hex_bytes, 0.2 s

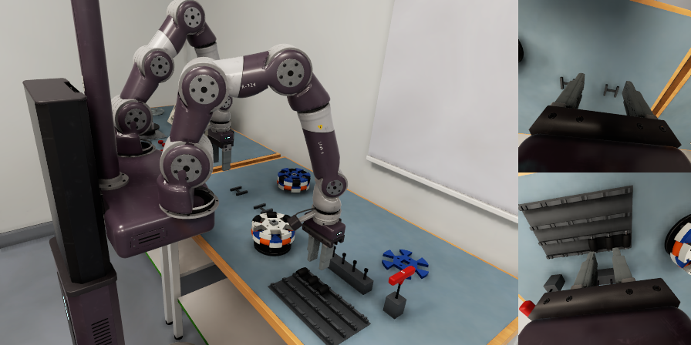R 175 578 766, -2 100 1, -61 -2 79, 30. L -115 506 1201, 0 100 0, -57 0 82, 70. Base. Camera 669, 2 41 91, 100 -4 0

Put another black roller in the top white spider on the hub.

7FF720933812801863AE28007F97FE80080080041D800800800
